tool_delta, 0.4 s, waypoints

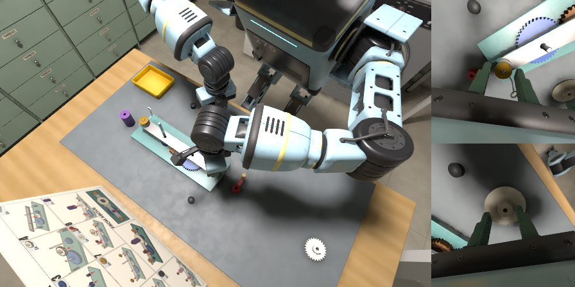R 0 626 435, 0 100 0, 91 0 41, 42. L -11 595 230, 0 100 0, -21 0 98, 42. Base. Camera 676, 0 89 45, 100 0 0

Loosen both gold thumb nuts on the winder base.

R514440441500500567500 L500500500 B500500500
